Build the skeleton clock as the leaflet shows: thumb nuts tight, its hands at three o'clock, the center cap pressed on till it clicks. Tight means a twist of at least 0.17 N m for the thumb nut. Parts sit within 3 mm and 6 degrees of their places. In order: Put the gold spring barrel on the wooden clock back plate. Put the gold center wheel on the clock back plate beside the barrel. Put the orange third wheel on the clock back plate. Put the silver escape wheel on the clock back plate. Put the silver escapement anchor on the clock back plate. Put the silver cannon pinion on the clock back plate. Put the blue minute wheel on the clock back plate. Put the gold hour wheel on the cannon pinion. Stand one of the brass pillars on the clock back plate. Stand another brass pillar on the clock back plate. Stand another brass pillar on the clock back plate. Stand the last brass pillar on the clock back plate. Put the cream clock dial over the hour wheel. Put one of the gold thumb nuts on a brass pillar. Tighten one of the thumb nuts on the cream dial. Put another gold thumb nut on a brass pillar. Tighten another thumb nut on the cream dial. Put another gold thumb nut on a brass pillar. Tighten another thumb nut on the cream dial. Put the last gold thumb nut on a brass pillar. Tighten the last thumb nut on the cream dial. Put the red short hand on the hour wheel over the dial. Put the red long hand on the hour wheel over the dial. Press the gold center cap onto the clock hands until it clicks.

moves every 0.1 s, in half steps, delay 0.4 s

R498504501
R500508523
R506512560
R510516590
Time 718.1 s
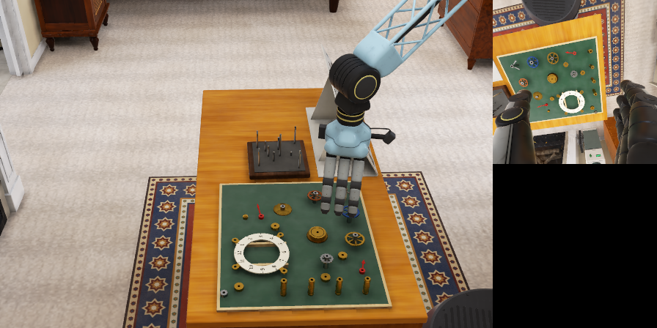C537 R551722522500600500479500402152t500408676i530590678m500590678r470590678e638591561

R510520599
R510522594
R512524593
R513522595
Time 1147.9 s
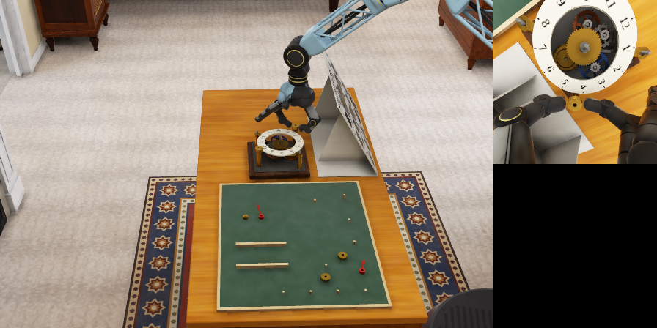C537 R535777661500600499414500551024t500475658i530625657m500523660r470625657e616637627

Rt500502498i500495504m500494497r500495504
Rt500503497i500493506m500490495r500493506
R498504501500506500500t500504498i500492506r500492506
R498504501502540499500t500505498i500492506m500490496r500492506
R499502498501580497500i500492506r500492506e492480472
R499502498500604500500i500492505r500492505e487478463
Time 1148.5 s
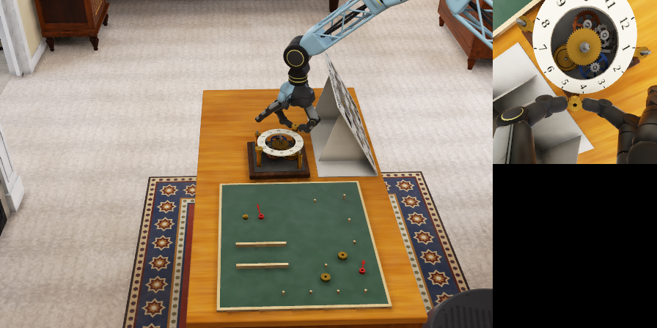C537 R535778661500600499414500551021t500476657i530622659m500520660r470622659e616638627

R500504500500608500500i500492505r500492505e485478460
R497504499500608500500i500492505r500492505e482480455
R497504499500608500500i500492505r500492505e483484456
R498504501500608500500i500492505r500492505e482484455
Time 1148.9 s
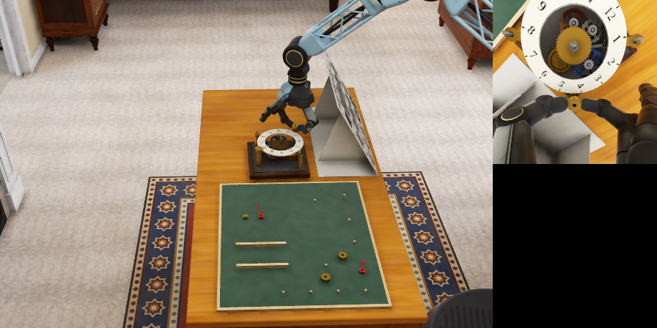C537 R535778661500600500445500584019t500477657i530611667m500520659r470611667e613637623

R498504501502608499500i500492504r500492504e482486455
R496504500502608499500
R497504502502606499500
R497502502500606500500i500498501r500498501
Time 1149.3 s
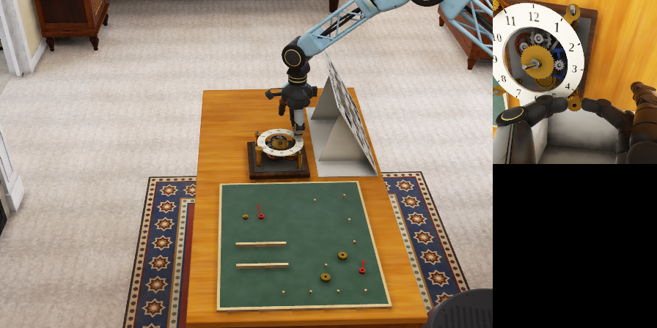C537 R535778661500600500508500600019t500477657i530603673m500519660r470603672e608636614

R498502501500606500500
R498502501502608499500
R496504500502600499500
R496504500502564499500
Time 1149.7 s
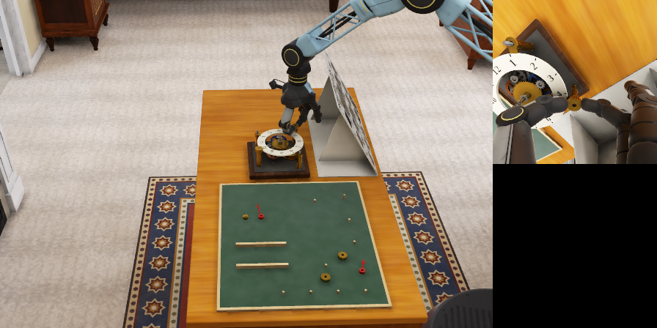C537 R535778661500600500574500568019t500477657i530596676m500519660r470596676e603637606

R497502502500526500500
R497502502
hold
hold
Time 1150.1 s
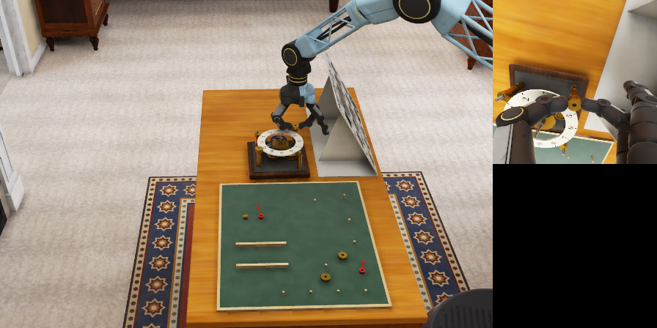C537 R534778661500600500600500500019t500477657i530595676m500519660r470595676e598639598

Rt500502499m500495498
Rt500500499m500499500
Rt500499500m500501500
Rt500499500
Rt500499500m500500499
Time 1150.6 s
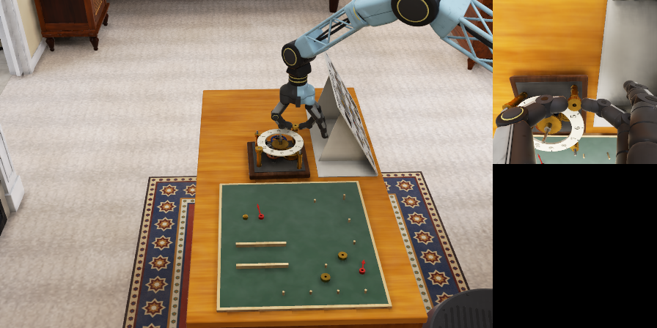C537 R534777661500600500600500498021t500476657i530595676m500520660r470595676e598639598

Rt500498500m500500499
Rt500495500i500502499m500505499r500502499
Ri500515492m500507500r500515492
Ri500517491r500519489
Ri500516490m500502501r500522486
R498504501500478500500t500499501i500514490r500515489
R498504501500438500500i500512490m500499500r500510492
R498504501500406500500i500509492r500504496
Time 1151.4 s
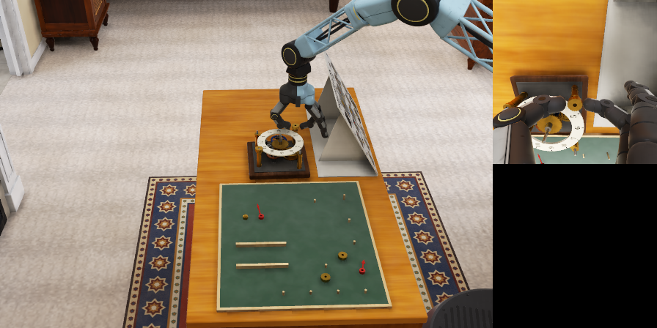C537 R534777661500600500600500499033t500471657i530607670m500527660r470607670e598639598

R498504501500394500500r500505496e536474544
R497504499499394498500i500503498e537474546
R498502501500394500500r500504496e537478543
R498502501498394501500e536478541
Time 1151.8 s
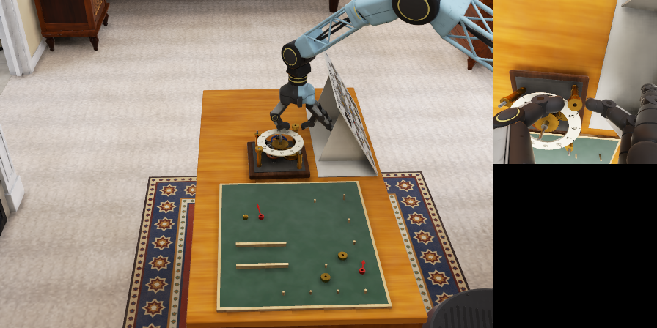C537 R535777661500600501594500534034t500470658i530621659m500527660r470620661e600638602

R498504501498394501500r500501499e536482541
R496502500498394501500e535482542
R497506499500394500500e535486542
R497504499500394500500
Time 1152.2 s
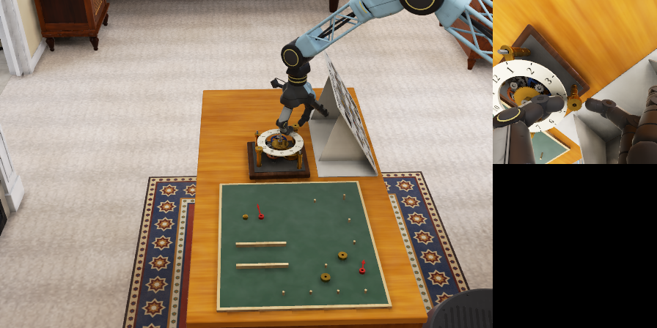C537 R535778661500600501554499584034t500470658i530625657m500527660r470624657e606637610

R498504501499394498500
R498504501499394498500
R497506499498394501500
R497504499498416501500
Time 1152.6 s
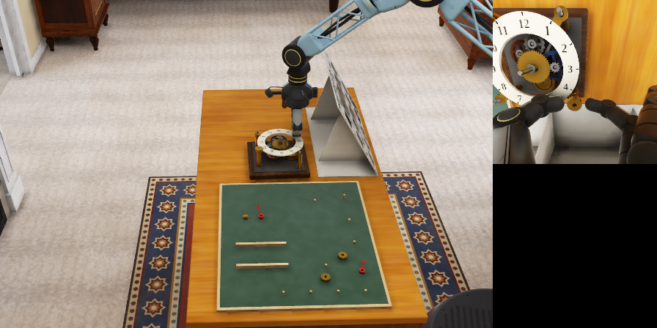C537 R535778661500600500473500596034t500470658i530625657m500527660r470625657e611636619

R499502503500456500500
R497502502
R497504499500500500500
Rt500504500m500496500
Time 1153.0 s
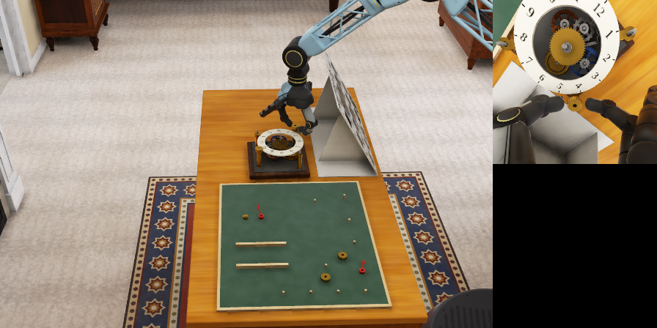C537 R535778661500600500420500560034t500470658i530625657m500527660r470625657e615637627

Rt500505500m500495500
Rt500505500m500495500
Rm500495500
Rt500503500m500495500
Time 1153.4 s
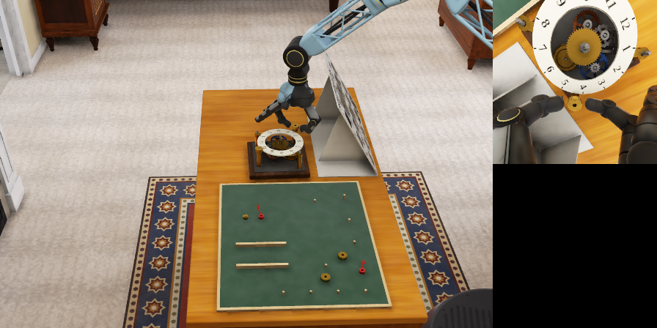C537 R535778661500600500414500551033t500470658i530625657m500527660r470625657e616637627

Rt500503500m500499500
Rt500500499m500501500
Rt500500499m500496498r500498502
Rt500502498i500496504m500491496r500493506
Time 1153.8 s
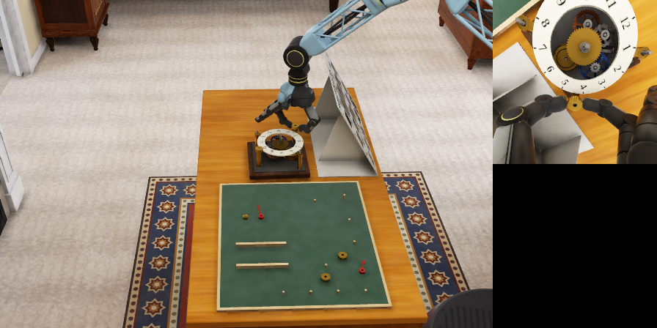C537 R535778661500600500414500551022t500476658i530625657m500522661r470625657e616637627

Rt500505498i500491507m500488495r500493506
R497504499499522498500i500491507r500492506
R497504499499562498500t500505498i500492506r500492506
R497504499500594500500i500492506r500492506
R499502498500606500500i500492505r500492505e488476461
R497502499500608500500i500492505r500492505e488478461
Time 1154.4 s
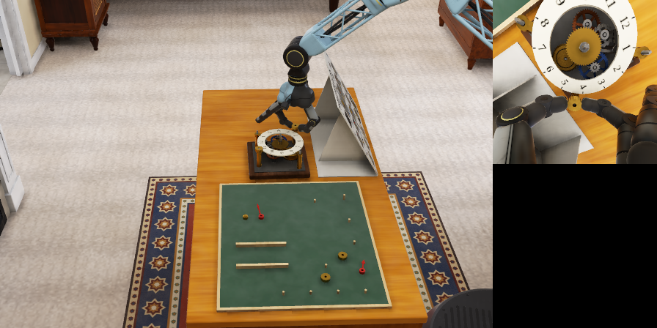C537 R535778661500600500415500552019t500477657i530618663m500519660r470619662e615638627

R497502499502608499500i500492505r500492505e484482458
R497502499502608499500i500492505r500492505
R497502499502606499500i500493504r500492504
R497502499500606500500
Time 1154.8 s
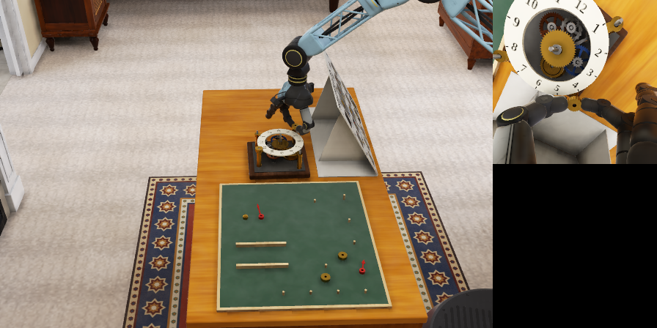C537 R535778661500600499462501592019t500477658i530608669m500519660r470609669e611637620

R497502499502606499500
R497502499502606499500r500496501
R496502500502606499500
R497502499500608500500
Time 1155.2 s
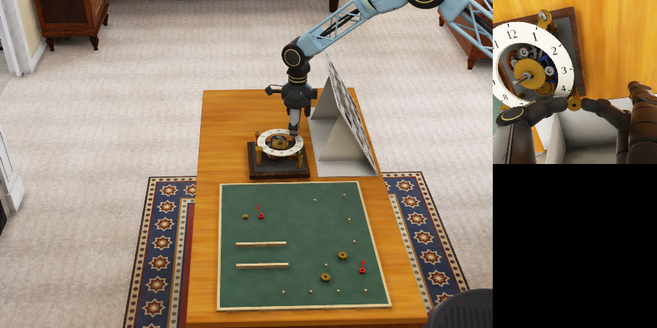C537 R535778661500600500535500594019t500477658i530600675m500519660r470599675e606637611

R498504501502608499500
R497504502502584499500
R497504502502544499500
hold
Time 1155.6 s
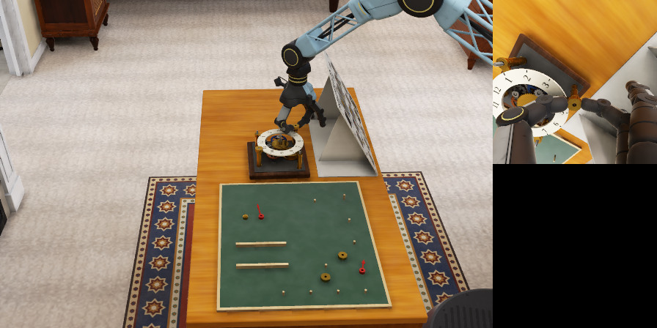C537 R535778661500600500589500545019t500477658i530599675m500519660r470594676e601638602

hold
hold
Rt500503499m500495498
Rt500499500m500499500
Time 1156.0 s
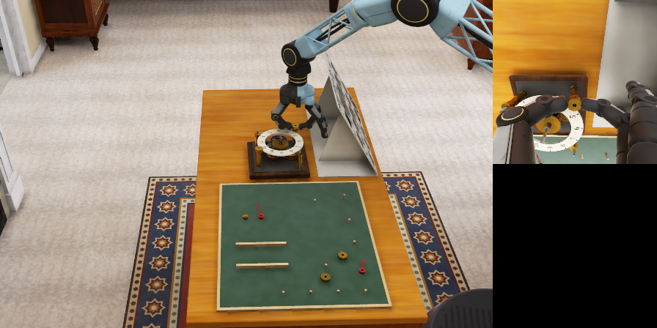C537 R534778661500600500600500498019t500477658i530599675m500519660r470594676e598640598

Rm500501500
Rt500499500
Rt500499500
Rt500498500i500502499m500501500r500502499
Rt500494500i500505497m500506499r500506498
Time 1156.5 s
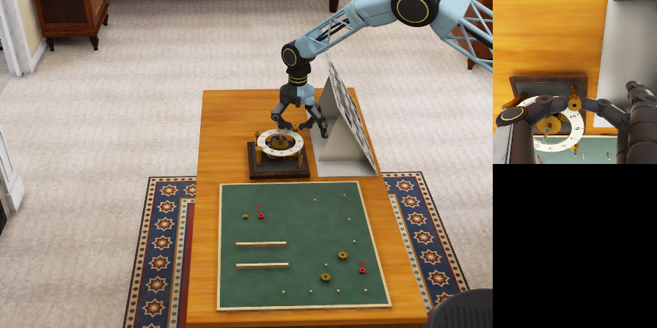C537 R534778661500600501600500499022t500475658i530599675m500521661r470594676e598640598

Ri500515491m500507499r500517491
Rt500497500i500516490m500505500r500520489
Ri500515490m500502500r500519488
R497504499500478500500i500511491r500514490
R497504499500438500500i500508493r500508493e526476528
R497502502500406500500i500506495
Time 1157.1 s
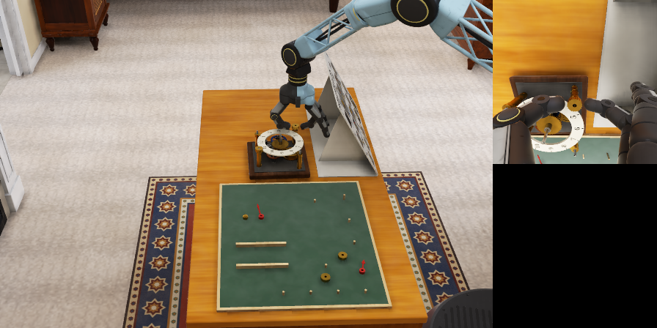C537 R534778661500600501600500499033t500471658i530611668m500527660r470609669e598640598

R498502504498394501500r500503497
R497502499497394499500r500503497
R497504499499394498500
R498504501500394500500
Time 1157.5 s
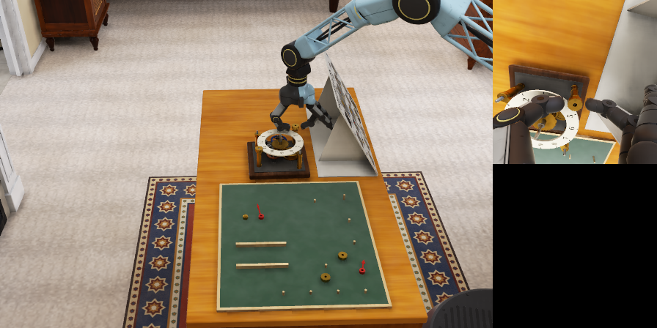C537 R535778661500600501590499543034t500471658i530624658m500527660r470620661e601638602

R500504500498394501500r500503497
R499504498498394501500
R497504499500392500500r500503497
R497504499500394500500r500506494
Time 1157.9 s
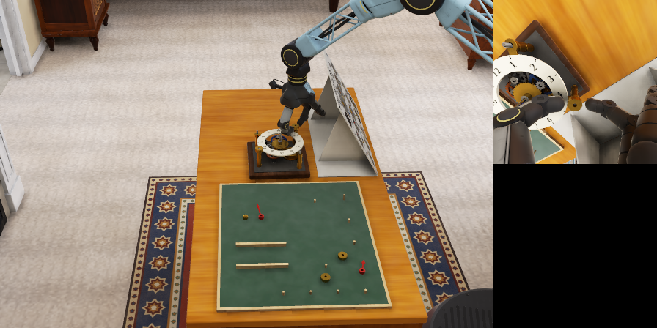C537 R535778661500600501546499589034t500471658i530625657m500527660r470619662e605637610

R498502501499394498500e541488548
R498504501497394499500e540492551
R497504502498394501500e538494547
R497506502498416501500
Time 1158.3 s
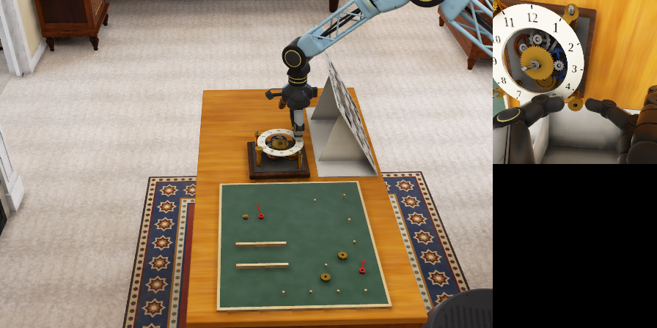C537 R535778661500600501464499593034t500471658i530625657m500527660r470618663e610636618

R498502501500456500500
hold
hold
Rt500503500m500497500
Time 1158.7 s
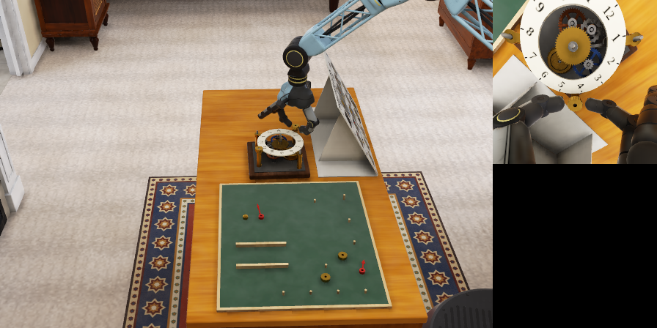C537 R535778661500600500415500552034t500471658i530625657m500527660r470619662e616638627

Rt500505500m500495500
hold
Rm500495500
Rt500503500m500495500
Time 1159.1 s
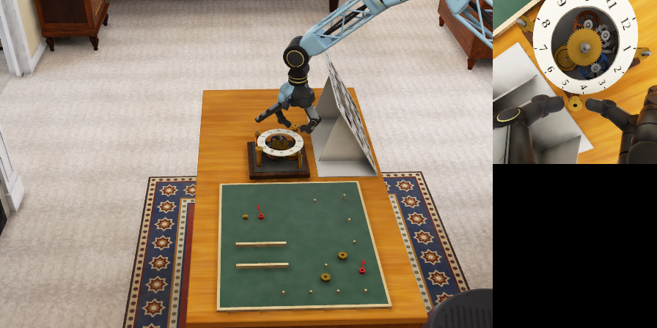C537 R535778661500600500414500551031t500472658i530625657m500526660r470619662e616638627

Rm500499500
Rt500503500m500501500
Rt500499499m500498499
Rt500501499i500498502m500493498r500504497
Rt500503498i500494505m500490496r500499500
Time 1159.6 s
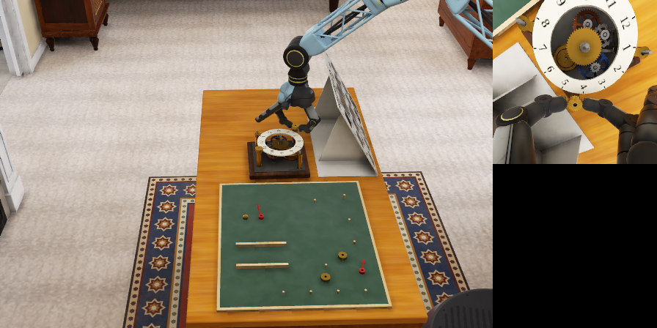C537 R535778661500600500414500552022t500477658i530625657m500522660r470619662e616638627

R497504499500522500500t500505498i500491507m500490496r500495504
R497504499500562500500t500505498i500492506m500490496r500492506
R497504499500594500500t500505498i500492506r500492506
R497502499500606500500i500492505r500492505
R497502499500608500500i500492505r500492505
R497502499500608500500i500492505r500492505
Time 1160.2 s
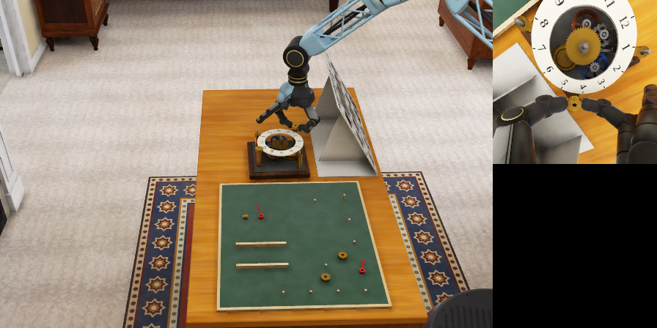C537 R535778661500600500425500566019t500477657i530616664m500520660r470616665e615637625

R497504499502608499500i500492505r500492505
R497504499502606499500i500492505r500494503e484486458
R497504499502606499500i500493504
R497504499500606500500r500497501
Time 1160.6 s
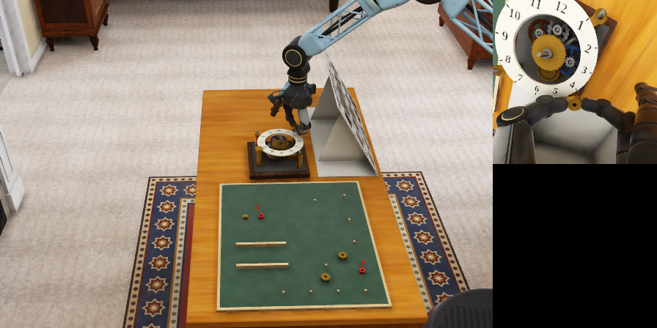C537 R535778661500600500489500599019t500477657i530607670m500520660r470606671e609636617

R497504499500606500500r500496502
R497504499500606500500
R498504501502608499500
R498504501502608499500
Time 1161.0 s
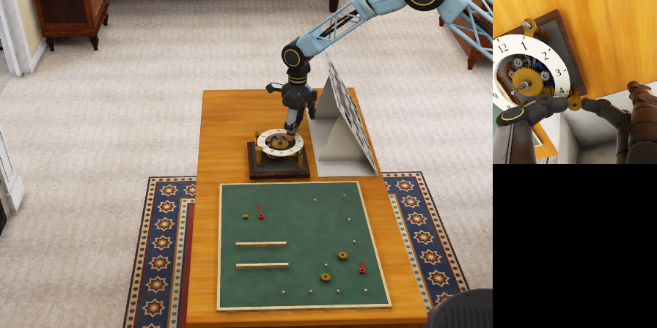C537 R535778661500600500552500585019t500477657i530599675m500519660r470599674e605637609

R496504500502584499500
R497504502500544500500
hold
hold
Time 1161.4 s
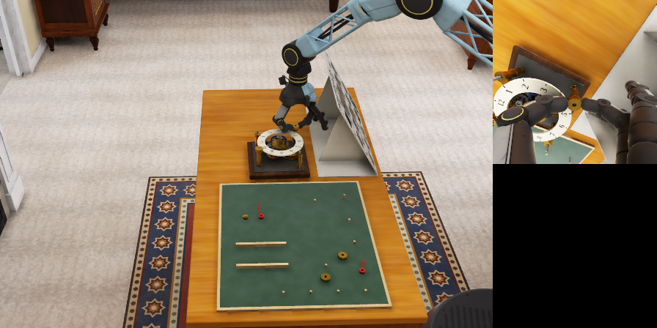C537 R535778661500600500598500518019t500477657i530598675m500520660r470596676e599639600

hold
Rt500503499m500495498
Rt500499500m500499500
Rm500501500
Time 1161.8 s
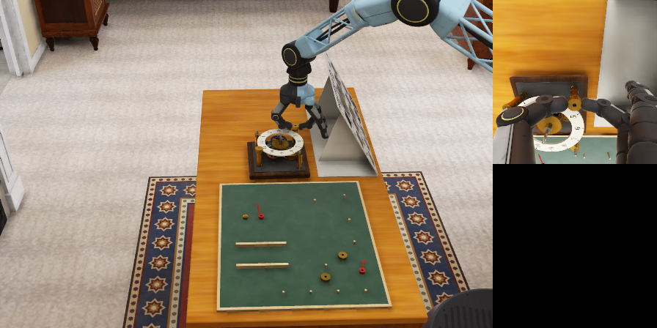C537 R534778661500600500600500498019t500477657i530598676m500519660r470596676e598639598

Rt500499500
Rt500499500m500501500
Rt500498500
Rt500494501i500502499m500505500r500502499
Rt500494500i500514492m500507499r500515492
Rt500497500i500516490m500505499r500517490
R497502499i500515490m500502500r500516490
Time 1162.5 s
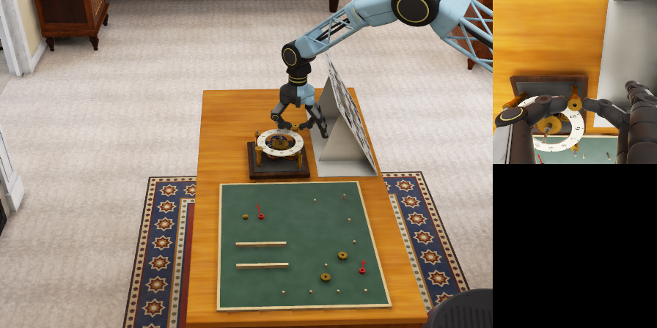C537 R534778661500600500600500498023t500475657i530598676m500522660r470596676e598639598

Ri500513490r500513490
Ri500511491r500512491
R498504501500478500500i500508493r500509493
R498504501500438500500
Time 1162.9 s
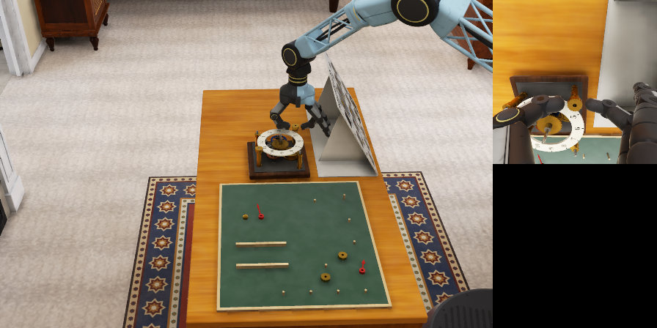C537 R534778661500600500600500498033t500471658i530612667m500528660r470612667e598639598

R499504503500406500500i500502498e533474539
R498504501500394500500r500501499e536474544
R498504501499394498500e536476544
R497502499500394500500
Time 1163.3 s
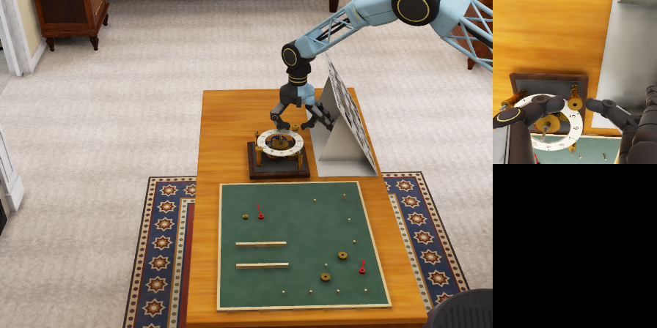C537 R534778661500600500597500525033t500471658i530624657m500528660r470624658e599639600

R497502502500394500500
R498504501498394501500
R496504500497394499500
R498504501499394498500
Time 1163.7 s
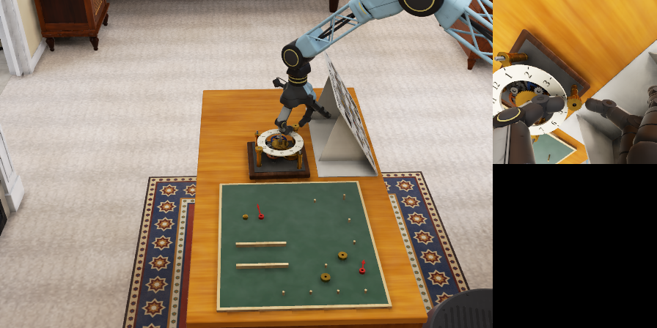C537 R535778661500600501554499584033t500471658i530624657m500528660r470623658e604637608

R498504501500394500500
R498504501498394501500
R498504501498394501500e541490548
R498504501500392500500
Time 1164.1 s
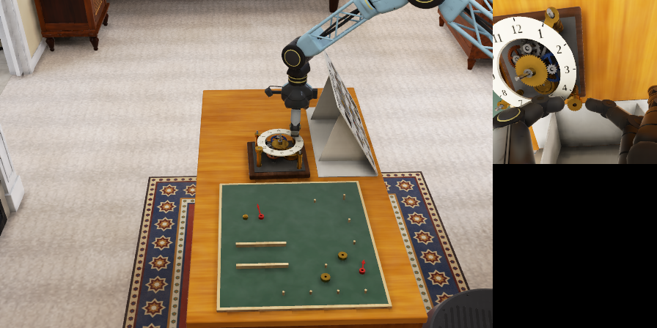C537 R535778661500600500491500600033t500471658i530624657m500528660r470623658e609636616

R497504499500416500500
R497502499499456498500
hold
hold
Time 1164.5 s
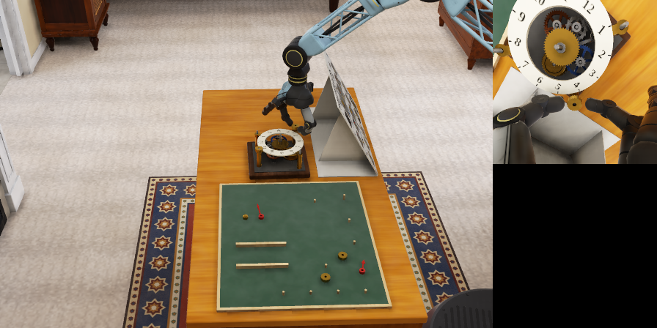C537 R535778661500600500420500560033t500471658i530624657m500528660r470623658e615637625

Rt500503500m500496500
Rt500505500m500495500
Rm500495500
Rm500495500
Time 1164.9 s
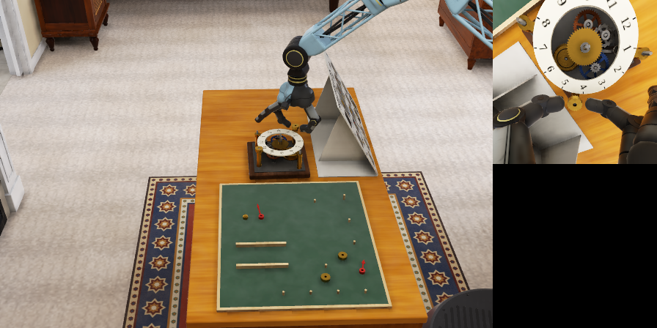C537 R535778661500600500414500551033t500471658i530624657m500527660r470623658e616638627

Rt500503500m500495500
Rm500499500
Rt500503500m500501500
Rt500500499i500500501m500496498r500501499
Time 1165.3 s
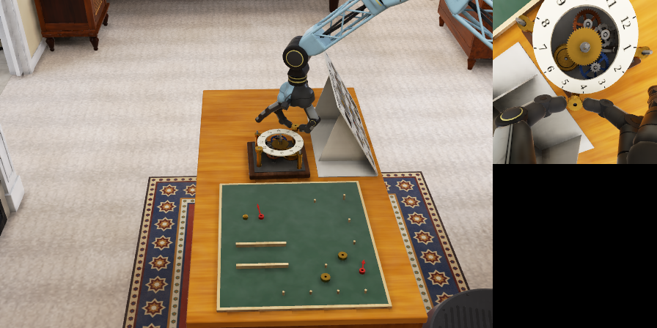C537 R535778661500600500414500552023t500475658i530624657m500522660r470623658e616638627

Rt500501498i500497503m500492496r500498502
Rt500503498i500493506m500488495r500494505
R498504501500522500500t500504498i500493506r500491507
R499504498500562500500t500505498i500492506r500491507
R499502498500594500500i500492506r500494504
R500502500500606500500i500492506r500497502
